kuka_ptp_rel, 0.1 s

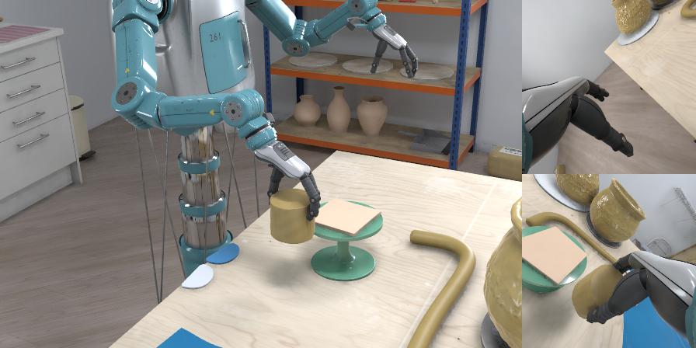R joints 36 45 -17 75 42 -64 9, 562 -462 1032, 0 0 -100, 99 -12 0, 82, tips 16 -3 125, 21 94 125, 3 94 125. L joints 19 36 0 112 34 -88 13, 475 356 1081, 0 0 -100, -100 0 0, 96, tips 15 12 123, 21 -106 124, 4 -106 125. Torso joints 463. Camera 1134 -1548 1664, -46 78 -41, 87 49 -4

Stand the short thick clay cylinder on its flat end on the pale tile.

R: PTP_REL {A1 2.06, A2 -1.96, A3 -1.39, A4 0.57, A5 -2.03, A6 -1.87, A7 2.03}
R: GRIP(67.9)
